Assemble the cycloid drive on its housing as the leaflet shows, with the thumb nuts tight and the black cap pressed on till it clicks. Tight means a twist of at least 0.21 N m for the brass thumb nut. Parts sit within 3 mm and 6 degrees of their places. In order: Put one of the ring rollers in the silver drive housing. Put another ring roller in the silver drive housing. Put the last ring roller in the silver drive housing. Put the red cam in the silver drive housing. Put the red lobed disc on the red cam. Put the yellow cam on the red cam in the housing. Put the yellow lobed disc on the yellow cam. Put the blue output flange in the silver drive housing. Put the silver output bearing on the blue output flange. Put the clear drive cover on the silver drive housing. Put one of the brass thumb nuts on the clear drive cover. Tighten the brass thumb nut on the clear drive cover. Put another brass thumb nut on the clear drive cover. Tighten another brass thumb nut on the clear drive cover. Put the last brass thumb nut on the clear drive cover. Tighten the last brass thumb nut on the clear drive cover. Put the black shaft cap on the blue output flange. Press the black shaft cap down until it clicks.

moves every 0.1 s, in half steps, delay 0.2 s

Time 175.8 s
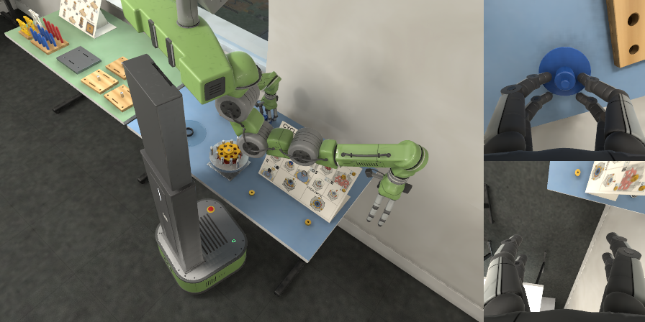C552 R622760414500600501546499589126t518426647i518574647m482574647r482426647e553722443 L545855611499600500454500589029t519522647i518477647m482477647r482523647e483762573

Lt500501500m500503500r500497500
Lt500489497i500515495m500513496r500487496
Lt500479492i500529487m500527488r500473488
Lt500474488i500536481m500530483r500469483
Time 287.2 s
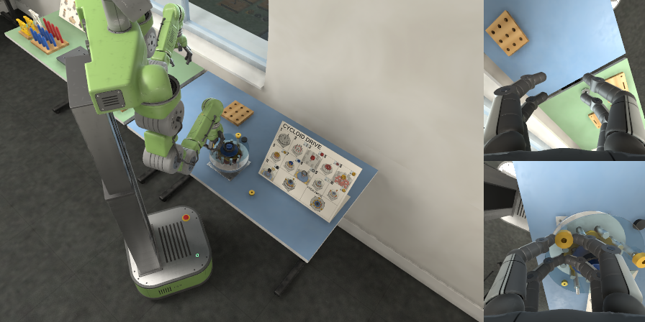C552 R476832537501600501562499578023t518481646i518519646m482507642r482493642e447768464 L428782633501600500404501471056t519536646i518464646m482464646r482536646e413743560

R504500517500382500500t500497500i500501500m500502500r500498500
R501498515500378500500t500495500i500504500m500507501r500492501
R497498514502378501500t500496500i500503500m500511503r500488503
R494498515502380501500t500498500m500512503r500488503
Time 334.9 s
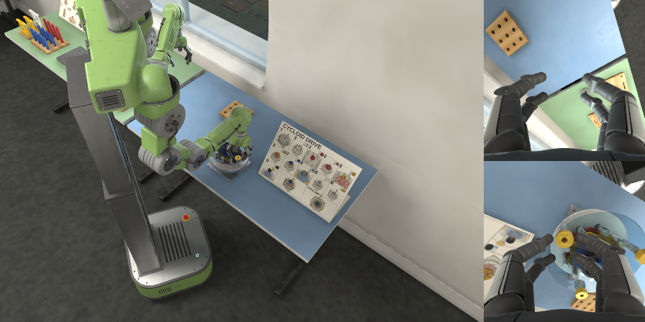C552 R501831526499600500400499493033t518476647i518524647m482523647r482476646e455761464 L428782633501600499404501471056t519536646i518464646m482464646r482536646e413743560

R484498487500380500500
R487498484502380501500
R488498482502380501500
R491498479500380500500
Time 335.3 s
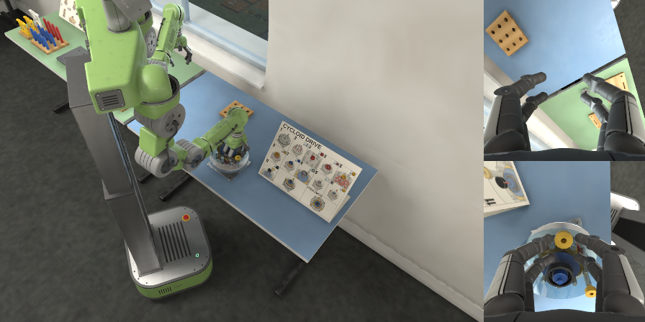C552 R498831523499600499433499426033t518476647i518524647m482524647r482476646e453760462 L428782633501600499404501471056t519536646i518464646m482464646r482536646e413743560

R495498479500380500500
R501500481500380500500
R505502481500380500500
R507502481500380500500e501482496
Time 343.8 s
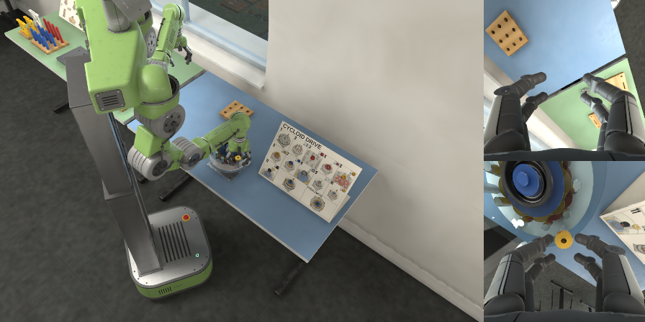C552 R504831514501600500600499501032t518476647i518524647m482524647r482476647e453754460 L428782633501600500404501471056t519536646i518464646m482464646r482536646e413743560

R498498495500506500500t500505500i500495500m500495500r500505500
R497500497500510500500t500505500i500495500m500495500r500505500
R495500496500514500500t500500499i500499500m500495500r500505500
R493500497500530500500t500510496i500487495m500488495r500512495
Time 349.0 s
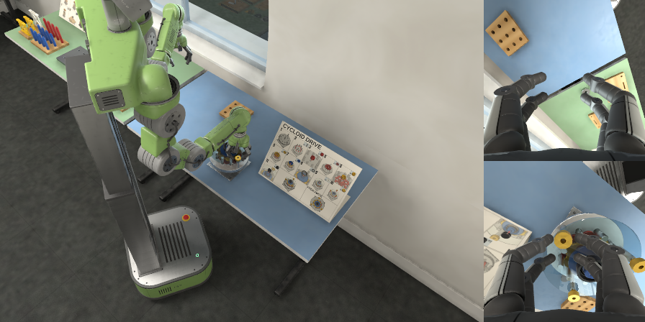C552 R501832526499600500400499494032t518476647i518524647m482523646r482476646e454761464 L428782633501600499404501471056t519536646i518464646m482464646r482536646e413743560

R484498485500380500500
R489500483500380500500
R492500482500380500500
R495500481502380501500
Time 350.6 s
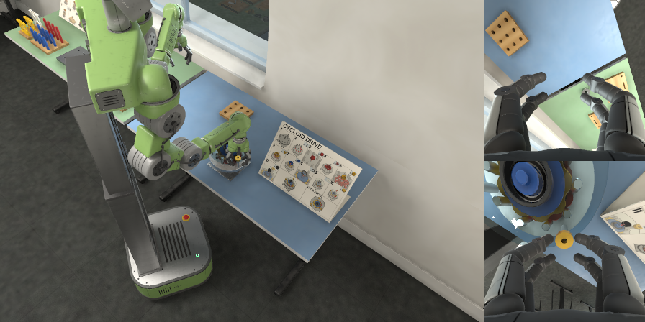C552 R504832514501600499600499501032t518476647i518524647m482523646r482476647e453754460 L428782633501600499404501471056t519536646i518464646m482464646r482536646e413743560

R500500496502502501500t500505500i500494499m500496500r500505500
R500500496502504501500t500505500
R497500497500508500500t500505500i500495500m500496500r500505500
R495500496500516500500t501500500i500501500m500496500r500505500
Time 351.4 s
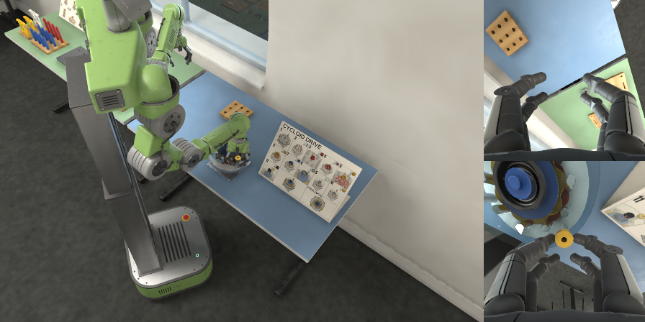C552 R503832514501600500597499477025t518480647i518521646m482517647r482485646e452755459 L428782633501600499404501471056t519536646i518464646m482464646r482536646e413743560

R486498509500614500500t500525488i500466483m500471484r500529484
R487498512500618500500t500524489i500469484m500481490r500519489
R490498513500618500500t500522490i500470485m500484491r500516491e500504504
R495498513501618498500t500521491i500471486m500485492r500515492
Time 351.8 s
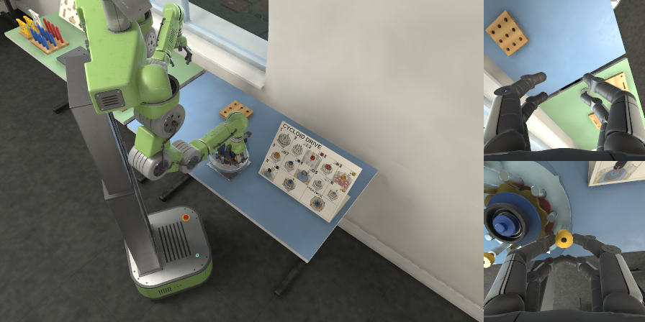C552 R498832516500600499543499410020t518482646i518518646m482506642r482496641e451758459 L428782633501600499404501471056t519536646i518464646m482464646r482536646e413743560

R497496514501618498500i500472487m500486493r500514493
R499496513500618500500t500520492i500473488
R504498512500618500500i500474489m500487494r500513494
R506500511500618500500t500520492i500475489m500488494r500512494
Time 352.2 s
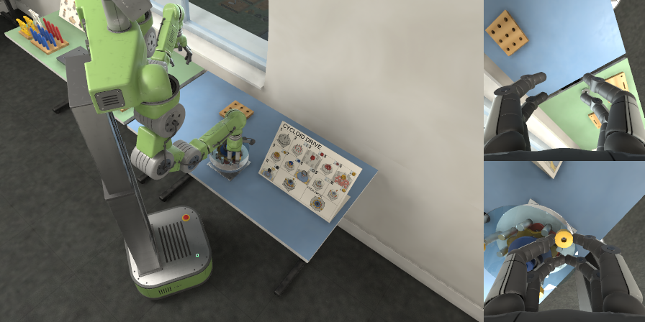C552 R497832520499600499469499405020t518482647i518518646m482506642r482496642e452759460 L428782633501600499404501471056t519536646i518464646m482464646r482536646e413743560

R510500508500618500500t500519492i500476489
R514500503500620500500t501518493i500477490m500489495r500511495
R517500500500620500500m500490495r500510495
R517500496500618500500t501517493i500478491m500490496
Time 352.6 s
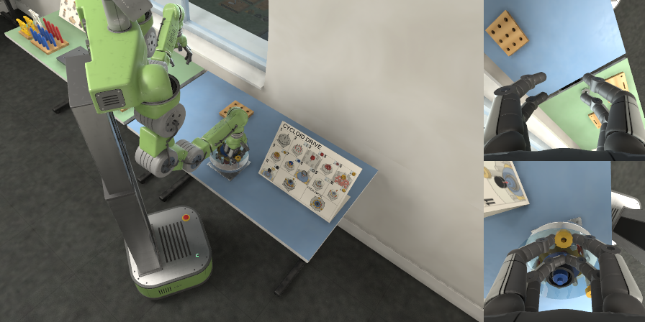C552 R499832525499600500408499462020t518481647i518518646m482507642r482495642e454761463 L428782633501600499404501471056t519536646i518464646m482464646r482536646e413743560

R516500491500618500500m500491496r500509495
R516502487500618500500i500479491r500509496
R515500484500618500500t500516494r500508496
R511500483500618500500m500491496
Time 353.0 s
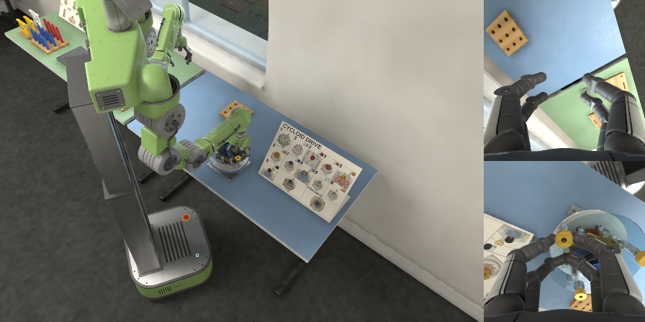C552 R504832526499600501411499545021t519482647i518518646m482507643r482495642e455763464 L428782633501600499404501471056t519536646i518464646m482464646r482536646e413743560

R507500481499618502500
R504500478499618502500e500502494
R500502477500618500500i500479492m500492497r500507497
R499502476500618500500t500514495m500493497
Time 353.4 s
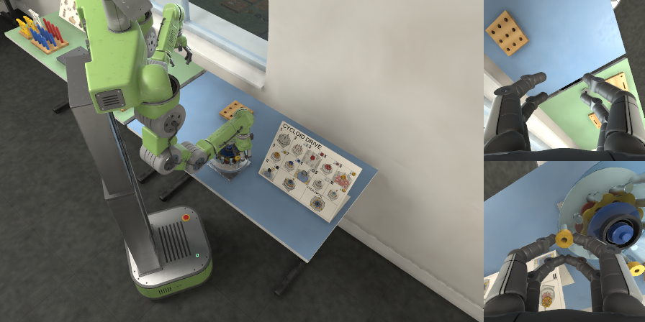C552 R508832522500600501477499597021t518482647i518519646m482507643r482495642e456765463 L428782633501600499404501471056t519536646i518464646m482464646r482536646e413743560

R493500478500616500500i500480492
R490500481500618500500t500513495r500506497
R489500485500618500500m500494497
R488500487499610502500t500512496i500481493m500495498r500505498
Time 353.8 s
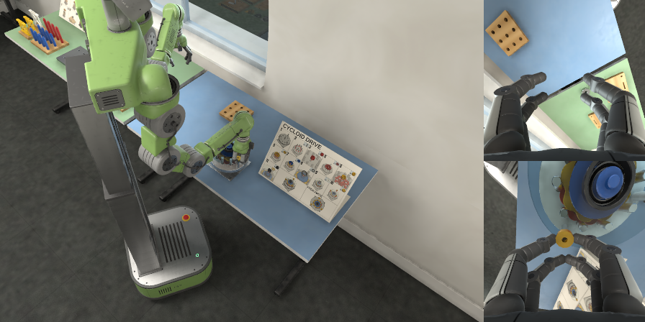C552 R508832517501600501559498581021t518483647i518519647m482507643r482495643e454767460 L428782633501600499404501471056t519536646i518464646m482464646r482536646e413743560

R492498493500568500500t500512495
R497500497500526500500i499482493
R499500497
Ri499483494m500496498r500504498
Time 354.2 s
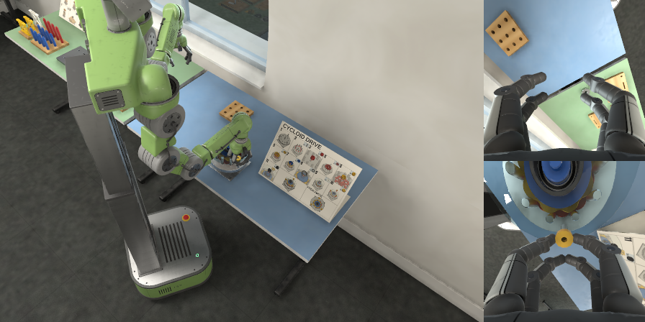C552 R506832515501600500592499540021t518482647i518518646m482507643r482495643e453768459 L428782633501600499404501471056t519536646i518464646m482464646r482536646e413743560

R501498498500498500500t500510496i500487495
R501498498500486500500t500503499i500495499m500499500r500501500
R504500500500470500500t500499500i500501500m500501500r500499500
R507500503500436500500t500499500i500501500m500501500r500499500
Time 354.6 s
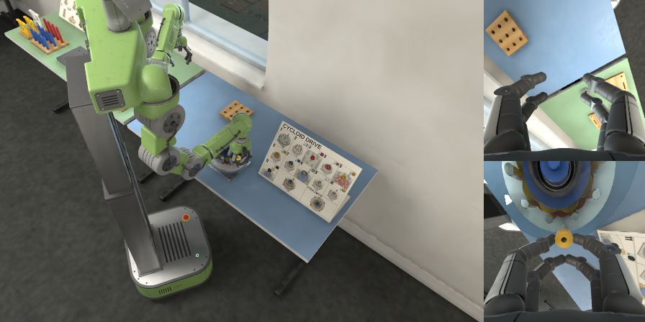C552 R507832515501600500590499544022t518481647i518519646m482507643r482495643e453768459 L428782633501600499404501471056t519536646i518464646m482464646r482536646e413743560

R510500506500404500500t500499500i500502500m500502500r500498500
R508498512501388498500t500498500i500502500m500502500r500497500
R505498515501386498500t500494500i500505500m500508501r500492501
R501498515500386500500t500495499i500505499m500511502r500487502
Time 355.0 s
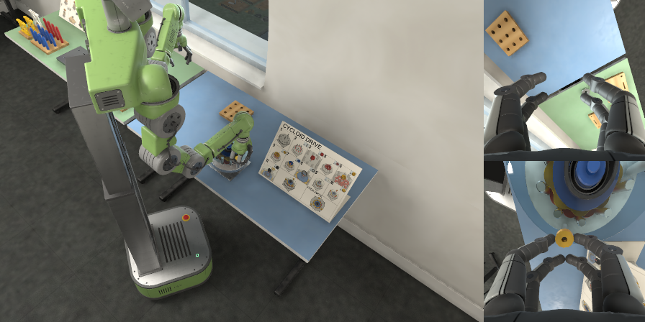C552 R509832518501600501548499588027t518479647i518522647m482510643r482492643e454767461 L428782633501600499404501471056t519536646i518464646m482464646r482536646e413743560

R499498514500386500500t500499500i500503500m500511503r500488503e508484512
R496500516500386500500t500501500i500499500m500508502r500491502
R492500514500386500500r500495501
R491498512500386500500
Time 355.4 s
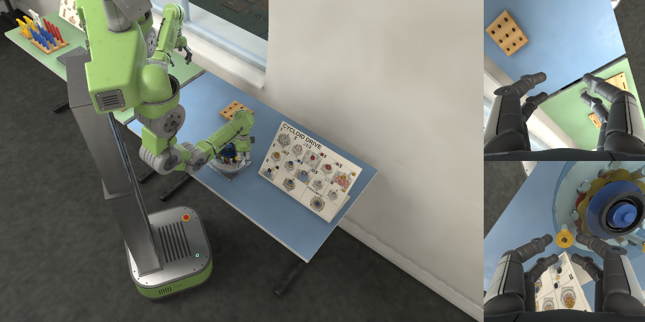C552 R508832523500600501467499594034t518476647i518525647m482521646r482479646e456764463 L428782633501600499404501471056t519536646i518464646m482464646r482536646e413743560

R488500508500386500500
R484500507502386501500m500501500r500499500
R483498504502386501500
R483498500500386500500
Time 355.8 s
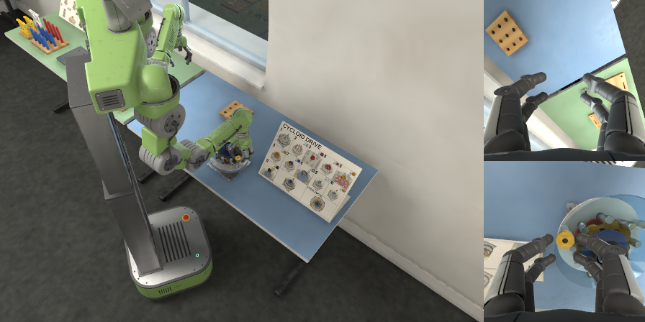C552 R504832526499600501404499529032t518476647i518524647m482523646r482477646e456763464 L428782633501600499404501471056t519536646i518464646m482464646r482536646e413743560

R481500495500386500500
R481498493500386500500
R482498491500386500500
R485500488500386500500e491486490
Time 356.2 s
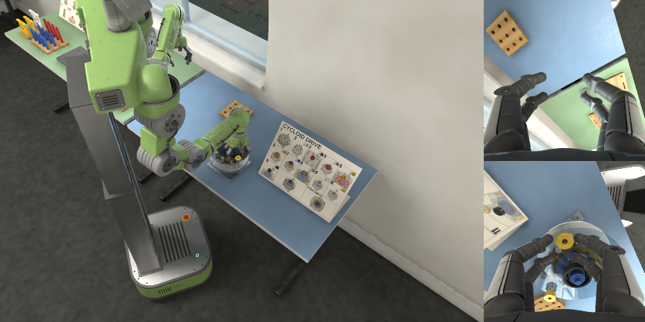C552 R499832524499600500410499457032t518476647i518524647m482524646r482476646e454761463 L428782633501600499404501471056t519536646i518464646m482464646r482536646e413743560

R489500485500386500500
R492498482500386500500
R495498481500386500500
R499500480500386500500
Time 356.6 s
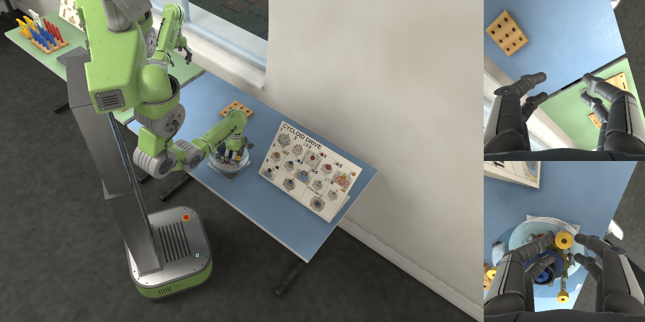C552 R497832520500600499471499404032t518476647i518524647m482524646r482476646e452759461 L428782633501600499404501471056t519536646i518464646m482464646r482536646e413743560

R503500482500394500500
R501500487500432500500
R500498496500474500500
hold
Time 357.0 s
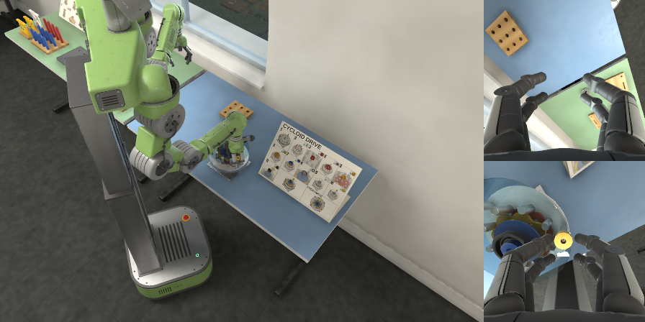C552 R498832516501600499542499409032t518476647i518524647m482524646r482476646e451758459 L428782633501600499404501471056t519536646i518464646m482464646r482536646e413743560

hold
R497500497502502501500t500503500i500497500m500498500r500502500
R496500499502506501500t500509500i500492500m500492500r500507500
R496498499500510500500t500512500i500489500m500489500r500511500
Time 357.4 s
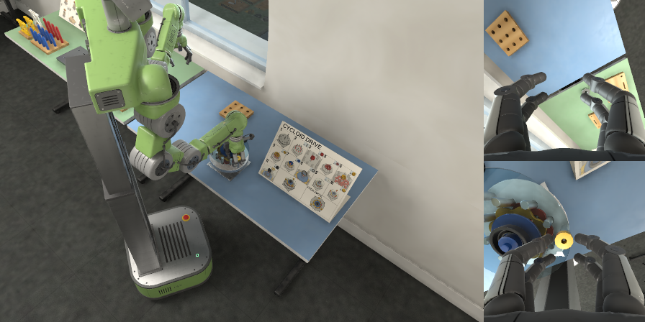C552 R498832516500600499542499409031t518476647i518523647m482523646r482477646e451758459 L428782633501600499404501471056t519536646i518464646m482464646r482536646e413743560

R496498499500514500500t500503499i500496499m500496499r500504499
R497500501500530500500t500511494i500482492m500487494r500514494
R496500505500550500500t500520489i500470484m500476487r500524487
R496498511500574500500t500525487i500466481m500473484r500527484
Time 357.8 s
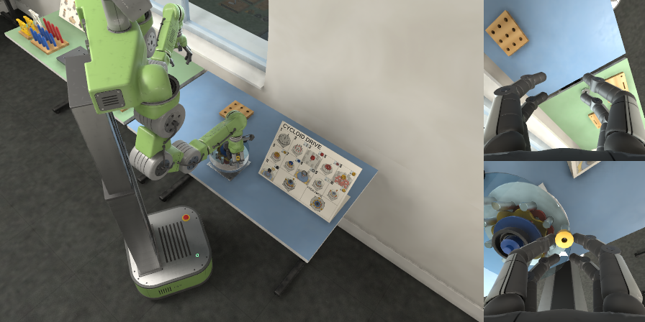C552 R498832517500600499530499405022t518481647i518519647m482513645r482487644e451758459 L428782633501600499404501471056t519536646i518464646m482464646r482536646e413743560

R497496514500592500500t500527487i500464480m500479488r500521488
R499496514500602500500i500464481m500480489r500520489
R501496513501606498500
R504496512501606498500
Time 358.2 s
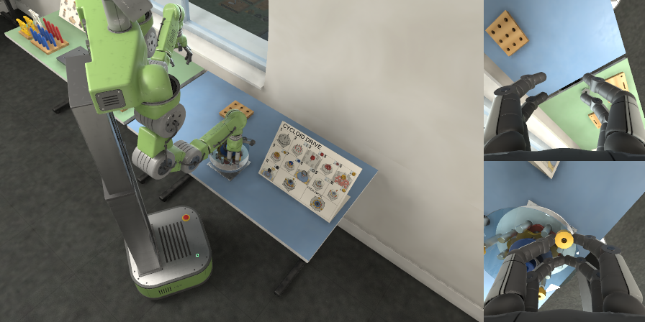C552 R497833521499600499468498405020t518482646i518518646m482505641r482495641e452760461 L428782633501600500404501471056t519536646i518464646m482464646r482536646e413743560

R507496509500606500500
R510496506500604500500
R514496503500606500500
R516496502500606500500e510498508
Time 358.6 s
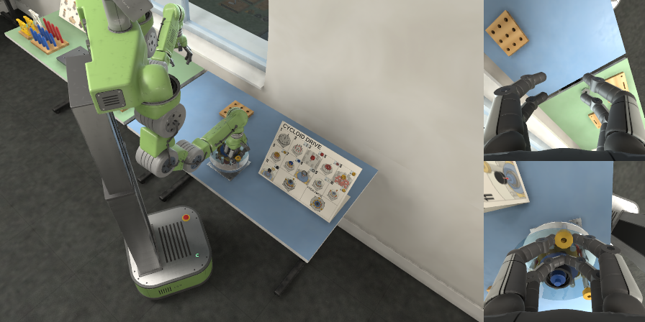C552 R499833525499600499407499463020t518482646i518517646m482505641r482495641e454762463 L428782633501600499404501471056t519536646i518464646m482464646r482536646e413743560

R518496498501606498500
R515494495501604498500
R512496492500604500500
R510496491500598500500
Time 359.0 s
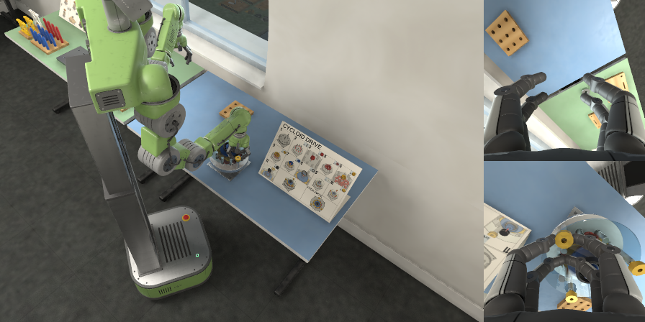C552 R504833526499600501408499538020t518482646i518518646m482505641r482495641e455762464 L428782633501600499404501471056t519536646i518464646m482464646r482536646e413743560

R509496488500592500500
R505496487500586500500
R503494486500580500500
R501494486500574500500
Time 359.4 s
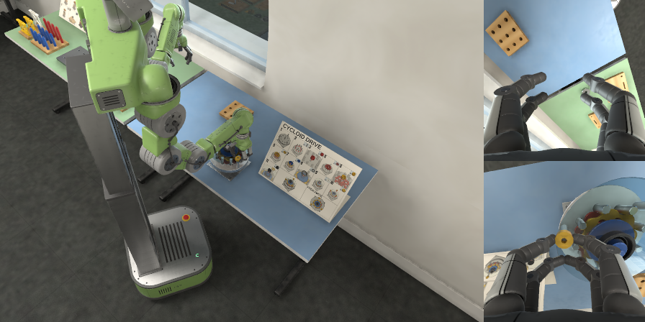C552 R507833524500600501445499583020t518482646i518518646m482505641r482495641e456764464 L428782633501600499404501471056t519536646i518464646m482464646r482536646e413743560

R501494486500572500500
R499496487500568500500
R496494488500562500500
R496494488499558502500
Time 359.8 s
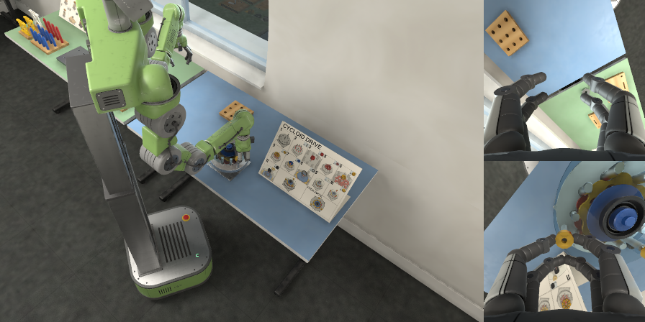C552 R509833521501600501494499600020t518483646i518518646m482505641r482495641e455765462 L428782633501600499404501471056t519536646i518464646m482464646r482536646e413743560

R495494490499554502500t501525488i500463479
R495494490500548500500
R495494492500542500500
R496494494500526500500
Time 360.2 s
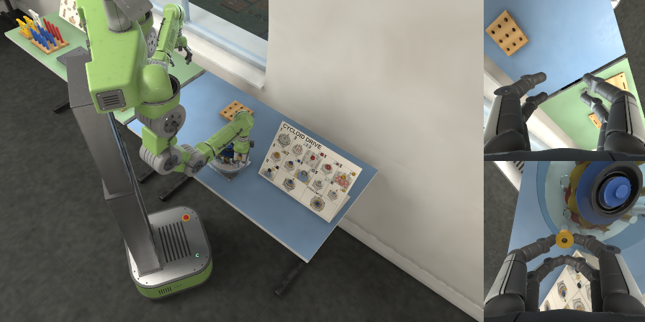C552 R509832519501600501534499594020t518483646i518519647m482505641r482495641e454766461 L428782633501600499404501471056t519536646i518464646m482464646r482536646e413743560

hold
hold
R496494494501518503500
R495496492501540503500
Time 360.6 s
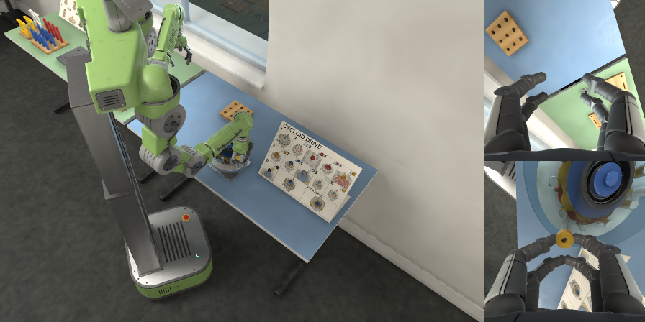C552 R509832518501600501546499589020t518483646i518519647m482505641r482495641e454767461 L428782633501600499404501471056t519536646i518464646m482464646r482536646e413743560

R495496492500548500500
R495494492500544500500
R496496494500528500500
R497496497
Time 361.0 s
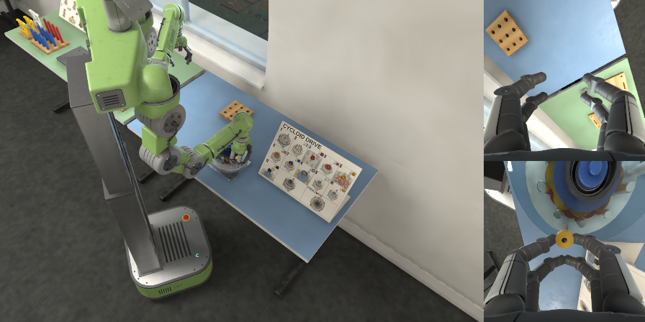C552 R508832517501600500569499572020t518483646i518519647m482505641r482495641e453767460 L428782633501600499404501471056t519536646i518464646m482464646r482536646e413743560

hold
R499496497502502501500
hold
hold
